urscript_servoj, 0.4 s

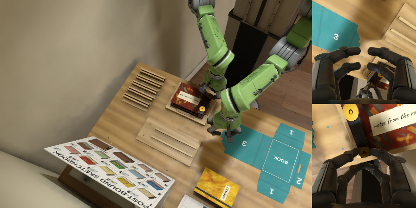R joints -48 -34 52 80 138 122 -81, 279 26 72, 0 -1 -100, -6 -100 1, 19, tips 19 -17 147, 18 18 146, -18 5 146, -18 -6 146. L joints -6 -21 44 86 126 140 -100, 416 166 118, 0 0 -100, 61 -79 0, 12, tips 18 14 131, 18 -14 131, -18 -14 131, -18 14 131. Torso joints 846. Base. Camera 779 252 1014, -28 -36 -89, -66 75 -9
servoj([-0.8445, -0.5910, 0.9051, 1.4000, 2.4055, 2.1297, -1.4053]) # right
rq_move(216) # right
set_thumb([0.019, -0.017, 0.147]) # right
set_index([0.018, 0.018, 0.146]) # right
set_middle([-0.018, 0.005, 0.146]) # right
set_ring([-0.018, -0.006, 0.146]) # right
servoj([-0.0987, -0.3748, 0.7667, 1.5066, 2.2007, 2.4368, -1.7525]) # left
rq_move(231) # left
set_thumb([0.018, 0.014, 0.131]) # left
set_index([0.018, -0.014, 0.131]) # left
set_middle([-0.018, -0.014, 0.131]) # left
set_ring([-0.018, 0.014, 0.131]) # left
set_torso([0.846])
set_base([0.000, 0.000, 0.0000])

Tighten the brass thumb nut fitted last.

servoj([-0.8566, -0.5397, 0.8452, 1.4275, 2.3885, 2.1528, -0.9760]) # right
rq_move(247) # right
set_thumb([0.019, -0.010, 0.144]) # right
set_index([0.018, 0.010, 0.144]) # right
set_middle([-0.018, -0.003, 0.143]) # right
set_ring([-0.018, 0.002, 0.143]) # right
set_index([0.018, -0.015, 0.131]) # left
set_base([0.000, 0.000, 0.0003])
